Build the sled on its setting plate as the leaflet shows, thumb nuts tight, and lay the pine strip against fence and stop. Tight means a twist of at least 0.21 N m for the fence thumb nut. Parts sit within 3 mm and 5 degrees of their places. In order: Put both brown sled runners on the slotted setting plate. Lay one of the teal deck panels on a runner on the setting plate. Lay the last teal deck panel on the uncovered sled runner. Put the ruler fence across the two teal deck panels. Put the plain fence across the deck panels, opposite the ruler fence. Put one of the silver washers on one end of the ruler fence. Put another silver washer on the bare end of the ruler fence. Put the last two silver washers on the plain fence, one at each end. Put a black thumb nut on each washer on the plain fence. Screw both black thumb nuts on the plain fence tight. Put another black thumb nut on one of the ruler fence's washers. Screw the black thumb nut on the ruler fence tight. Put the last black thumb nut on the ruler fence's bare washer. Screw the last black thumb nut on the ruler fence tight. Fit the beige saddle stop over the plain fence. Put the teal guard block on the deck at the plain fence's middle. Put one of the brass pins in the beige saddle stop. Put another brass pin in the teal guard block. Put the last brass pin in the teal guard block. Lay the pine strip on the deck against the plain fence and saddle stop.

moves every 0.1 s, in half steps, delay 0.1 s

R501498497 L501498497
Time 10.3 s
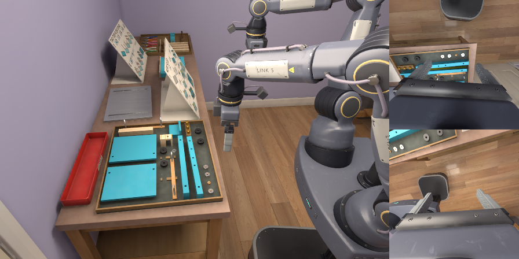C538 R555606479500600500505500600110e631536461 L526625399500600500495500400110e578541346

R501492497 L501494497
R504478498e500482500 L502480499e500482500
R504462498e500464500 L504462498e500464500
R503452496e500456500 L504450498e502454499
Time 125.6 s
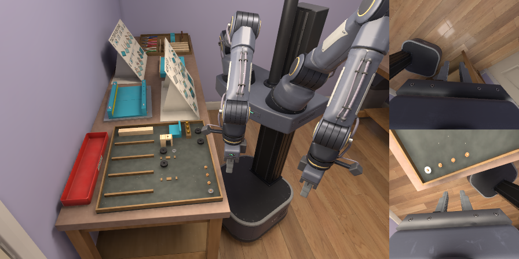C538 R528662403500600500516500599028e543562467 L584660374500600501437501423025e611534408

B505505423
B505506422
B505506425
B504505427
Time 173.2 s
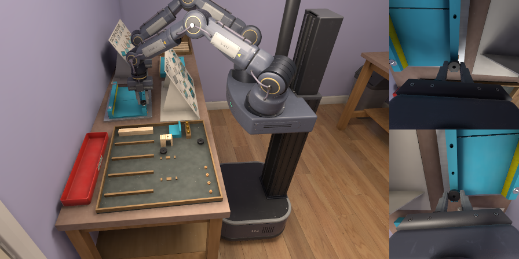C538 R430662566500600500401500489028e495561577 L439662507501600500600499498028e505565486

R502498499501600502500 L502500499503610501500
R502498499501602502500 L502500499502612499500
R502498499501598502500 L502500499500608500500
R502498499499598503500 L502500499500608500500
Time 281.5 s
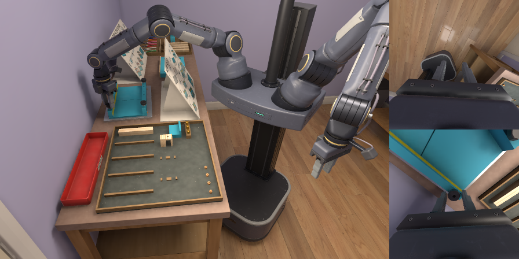C538 R400662500500600500584500445037e469566499 L598646381500600500410500457039e630530423

R503500501500392500500
R501498502500390500500
R502498504500390500500
R501498502500392500500
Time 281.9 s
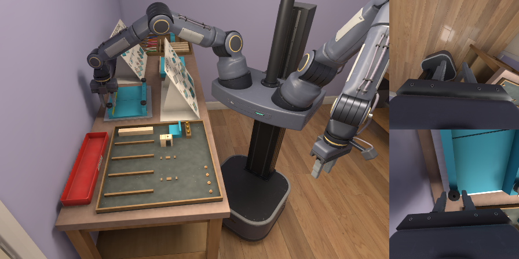C538 R400662501500600500598500522037e468564502 L598646381500600500410500457039e630529423

R503498501500390500500
R503498501500390500500
R504498503500394500500
R503498501500390500500
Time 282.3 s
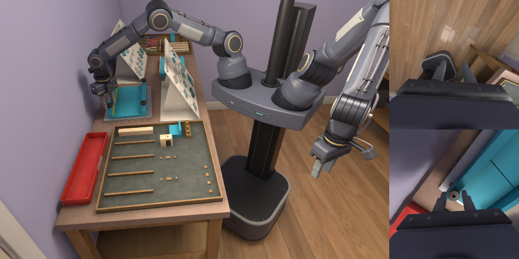C538 R400662501500600500551500586037e467562508 L598646381500600500410500457039e630529423

R501498502500392500500
R500498500500392500500
R500498500500390500500
R503498501500392500500
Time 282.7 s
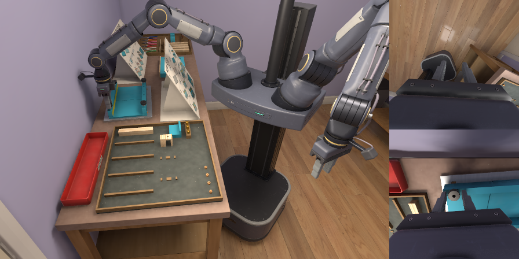C538 R400662500500600500473500596037e466562513 L598646381500600500410500457039e630529423

R503498501500390500500
R501500502500392500500
R501498502500390500500
R501498502500400500500
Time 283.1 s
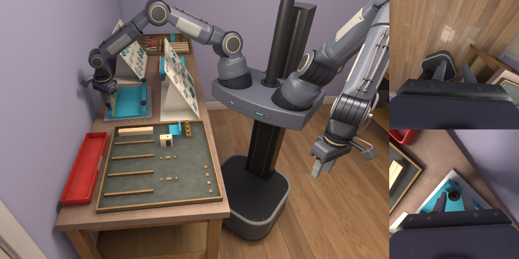C538 R400662501500600500411500546037e464562519 L598646381500600500410500457039e630529423

R503498501500436500500
hold
hold
R503498501500500500483
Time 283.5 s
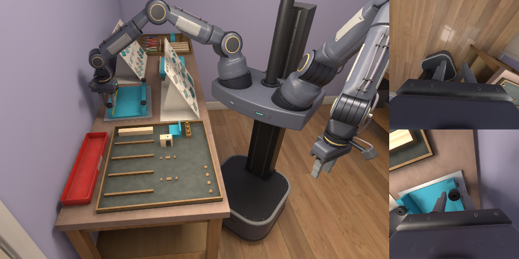C538 R400662501500600500400500509037e464562522 L598646381500600500410500457039e630529423

hold
hold
hold
hold
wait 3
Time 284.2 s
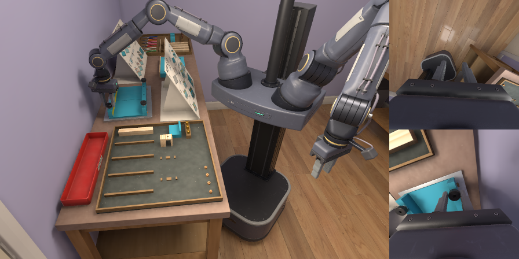C538 R400662501500600500400500509029e464562522 L598646381500600500410500457039e630529423

hold
hold
R503498501500546500500
R503498501500590500500
R503498501500606500500
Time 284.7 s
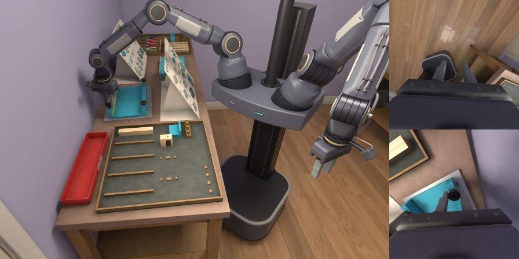C538 R400662501500600500405500532028e464562521 L598646381500600500410500457039e630529423

R503498501500608500500
R503498501500608500500
R503498501500608500500
R503498501500608500500e506504468
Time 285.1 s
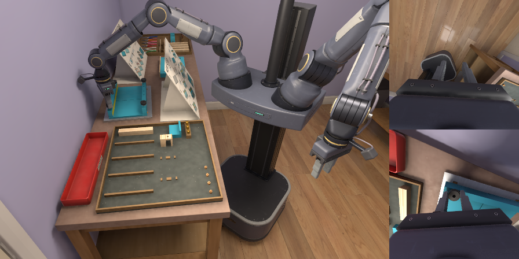C538 R400662501500600500458500591028e465562516 L598646381500600500410500457039e630529423

R503498501500608500500
R503498501501610502500
R503500501501610502500
R501500502500608500500
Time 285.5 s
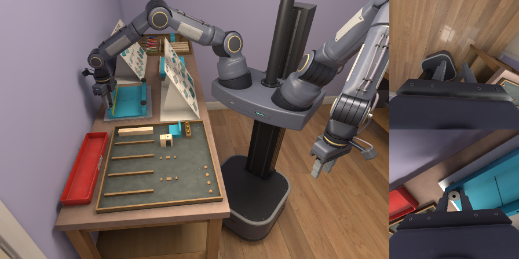C538 R400662501500600500537500593028e466562510 L598646381500600500410500457039e630529423

R501500502500610500500
R503500501500606500500
R503500501500606500500
R503500501500610500500
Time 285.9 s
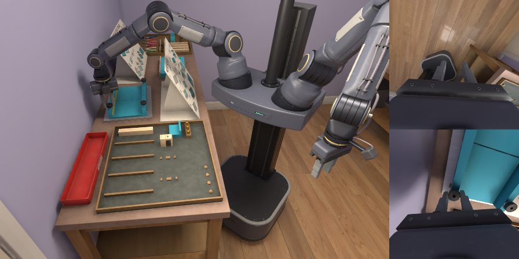C538 R400662501500600500593500537028e467563505 L598646381500600500410500457039e630529423

R503500501500606500500
R503500501500610500500
R503500501500600500515
R503500501500564500509
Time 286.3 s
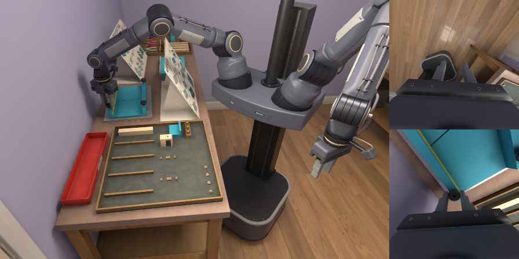C538 R400662500500600500591500459028e469565500 L598646381500600500410500457039e630529423

hold
R501498502
hold
hold
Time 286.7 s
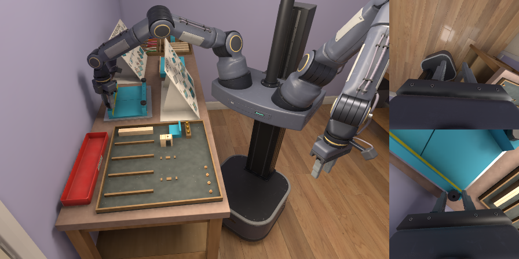C538 R400662500500600500582500442037e469566498 L598646381500600500410500457039e630529423

hold
R501498502
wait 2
R501498502500456500500
R501498502500410500500
R501498502500392500500
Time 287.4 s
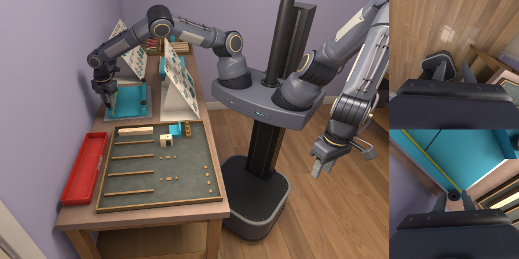C538 R400662501500600500593500462037e469566499 L598646381500600500410500457039e630529423

R503498501500392500500
R503498501500392500500e496494515
R501498502500392500500
R501498502500392500500
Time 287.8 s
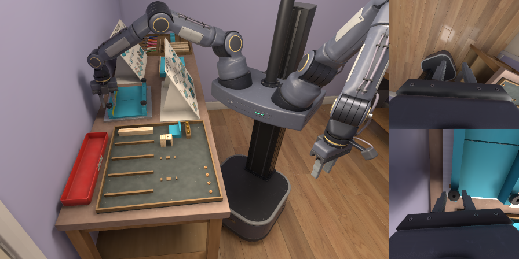C538 R400662501500600500591500541037e468564504 L598646381500600500410500457039e630529423

R503498501500392500500
R503498501500392500500
R502498499500392500500
R501498502500392500500
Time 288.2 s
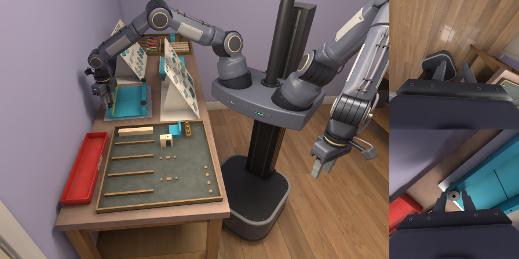C538 R400662501500600500533500595037e467562509 L598646381500600500410500457039e630529423

R501498502500392500500
R501498502500394500500
R503498501500392500500
R503498501500392500500
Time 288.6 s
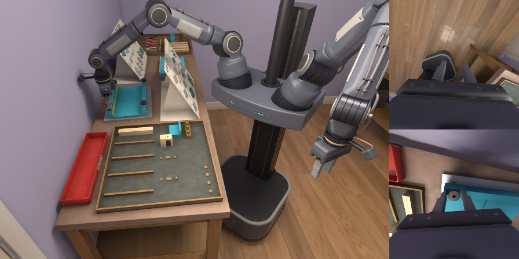C538 R400662501500600500453500588037e465562514 L598646381500600500410500457039e630529423

R503498501500392500500
R503498501500392500500
R501498502500398500500
R501498502500438500500
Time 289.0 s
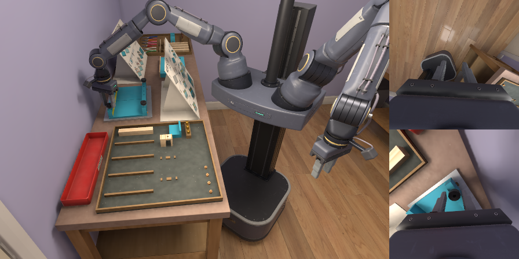C538 R400662501500600500404500528037e464562520 L598646381500600500410500457039e630529423

R500498500500476500500
hold
R503500501500500500483
hold
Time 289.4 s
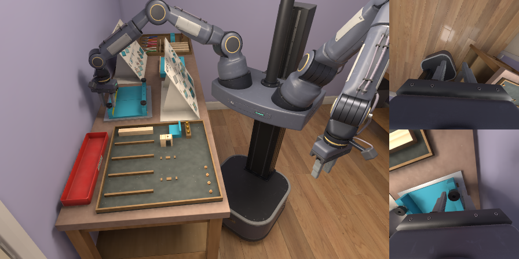C538 R400662500500600500400500509037e463562522 L598646381500600500410500457039e630529423

hold
hold
hold
hold
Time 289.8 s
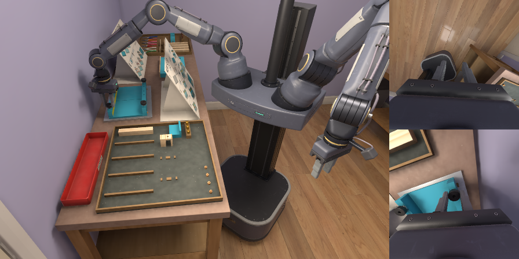C538 R400662501500600500400500509028e463562522 L598646381500600500410500457039e630529423

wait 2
R503498501500546500500
R503498501500592500500
R503498501500608500500
R503498501500608500500
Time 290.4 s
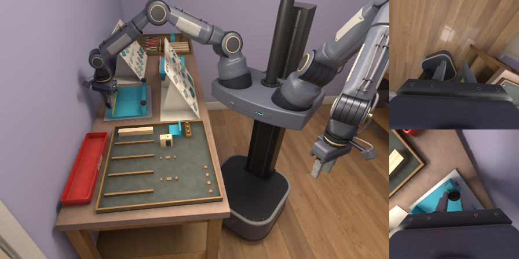C538 R400662501500600500413500550028e464562520 L598646381500600500410500457039e630529423

R503498501500610500500
R503498501500608500500
R503498501500608500500e506504468
R503498501500608500500
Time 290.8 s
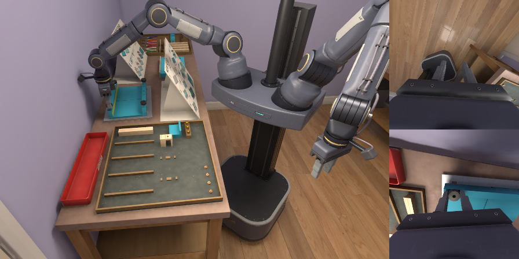C538 R400662501500600500477500597028e465562515 L598646381500600500410500457039e630529423

R503498501500608500500
R503498501500608500500
R503498501500610500500
R503498501500608500500
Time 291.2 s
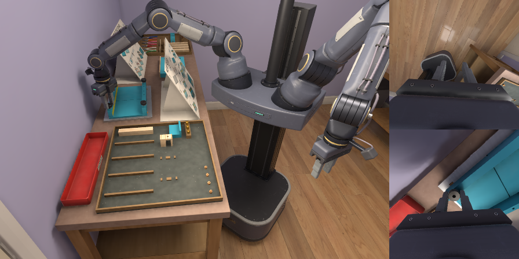C538 R400662501500600500555500583028e467562509 L598646381500600500410500457039e630529423

R503498501500608500500
R503498501500608500500
R503498501500608500500
R503498501500608500500
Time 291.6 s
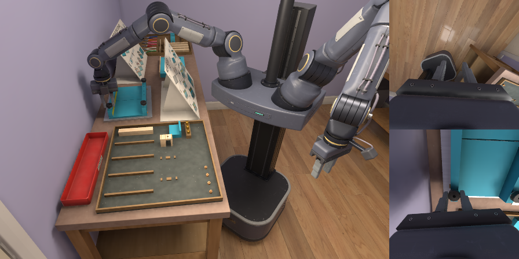C538 R400662501500600500598500518028e468564504 L598646381500600500410500457039e630529423

R503498501500610500500
R503498501500600500515
R503498501500564500509
hold
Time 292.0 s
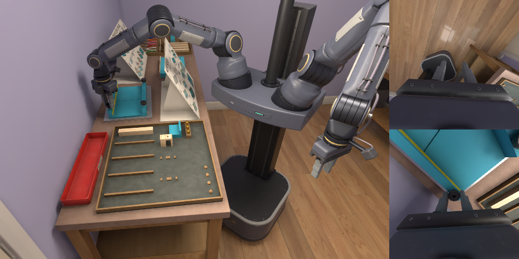C538 R400662501500600500584500446028e469566499 L598646381500600500410500457039e630529423

hold
hold
R501498502500500500500
hold
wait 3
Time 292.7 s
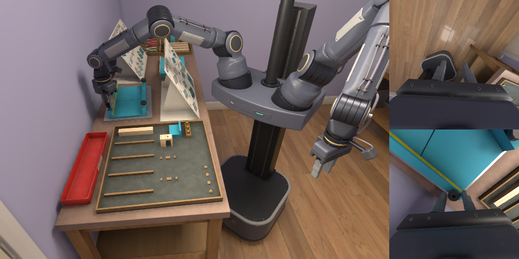C538 R400662501500600500582500442037e469566499 L598646381500600500410500457039e630529423

R501500502500454500500
R501500502500410500500
R501498502500394500500
R501496502500394500500e496494515
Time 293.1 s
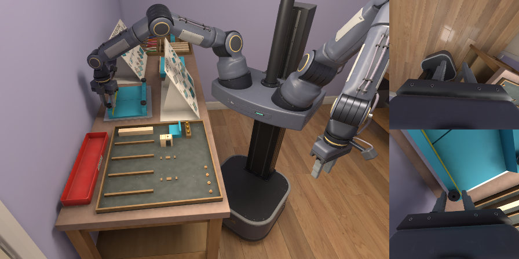C538 R400662501500600500598500481037e468565501 L598646381500600500410500457039e630529423

R503498501500390500500
R503498501500392500500
R501498502500392500500
R501498502500392500500
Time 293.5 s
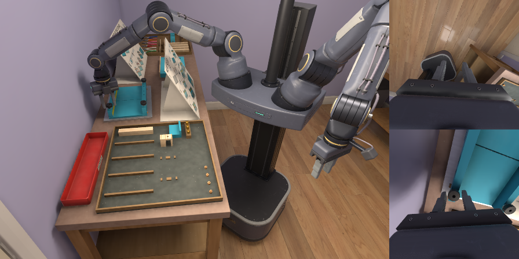C538 R400662501500600501581500559037e467563505 L598646381500600500410500457039e630529423

R503498501500394500500
R503498501500394500500
R501498502500390500500
R501498502499390498500
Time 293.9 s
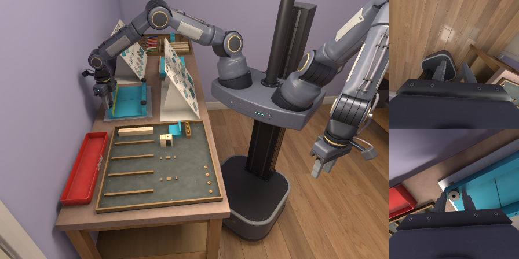C538 R400662501500600501513499599037e466562510 L598646381500600500410500457039e630529423

R500498500499392498500
R502498499500392500500
R503498501500392500500
R504498503500394500500
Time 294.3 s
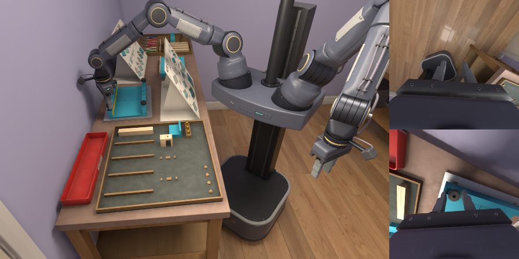C538 R400662500500600500437500577037e465562516 L598646381500600500410500457039e630529423

R503498501500390500500
R503498501500398500500
R501498502500438500500
hold
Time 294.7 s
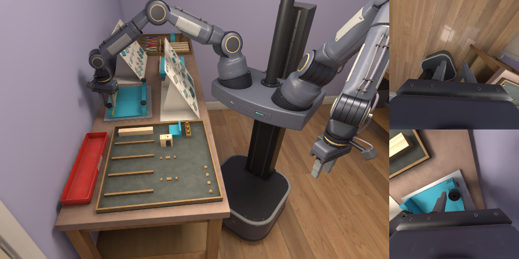C538 R400662501500600501401500513037e464562521 L598646381500600500410500457039e630529423

hold
R503498501498500501483
hold
R501498502
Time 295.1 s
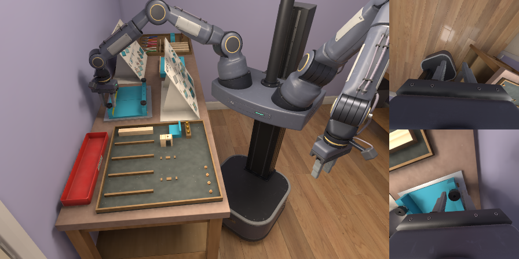C538 R400662501500600500400500509037e463562522 L598646381500600500410500457039e630529423

hold
hold
hold
R503500501500544500500
R503500501500588500500
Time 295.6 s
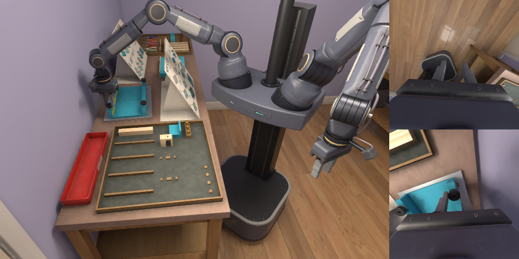C538 R400662501500600500401500513028e463562522 L598646381500600500410500457039e630529423

R503500501500602500500
R503500501500606500500
R503500501500604500500
R503500501500606500500
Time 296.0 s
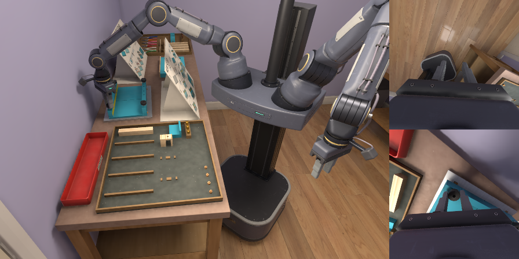C538 R400662501500600500438500578028e464562517 L598646381500600500410500457039e630529423

R501500502500606500500
R501500502500604500500e506508466
R501500502500604500500
R501500502500602500500
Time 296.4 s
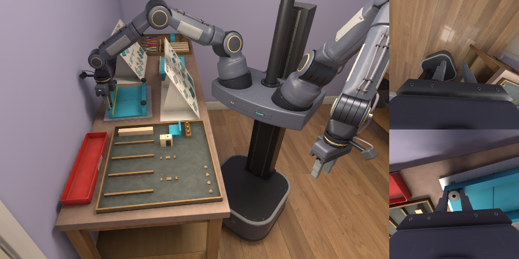C538 R400662501500600500511500599028e466562511 L598646381500600500410500456039e630529423

R501500502500596500500
R501500502500582500500
R501500502500568500500
R501500502500552500500
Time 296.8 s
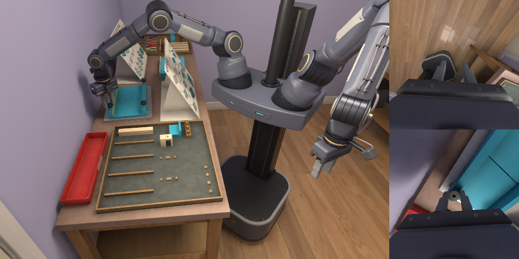C538 R400662500500600500571500571028e467563507 L598646381500600500410500457039e630529423

R501500502500528500500
hold
hold
R501500502500530500500
